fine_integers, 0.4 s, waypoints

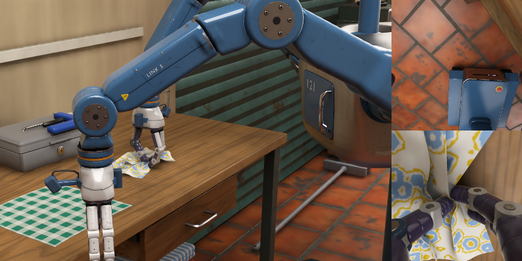R 491 -332 16, 1 0 -100, -67 74 0, 5, tips 0 -12 144, 12 2 146, -12 18 145. L 660 225 70, 0 0 -100, 0 -100 0, 126, tips 0 75 145, 12 -74 147, -12 -74 147. Camera 717 1200 567, -21 -93 -29, -98 22 1
49093,-33205,1606,-11282,29264,-17,455,0,-1153,14420,1151,179,14601,-1152,1845,14549,65952,22542,7028,-31412,-13,-18,12610,0,7515,14544,1152,-7409,14653,-1151,-7409,14653

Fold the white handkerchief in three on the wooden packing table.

49210,-33334,1536,-11445,29557,1327,0,0,-747,14293,1151,-353,14416,-1151,1722,14531,66019,22526,7011,-31408,-13,-37,12610,0,7515,14544,1151,-7409,14652,-1152,-7409,14653
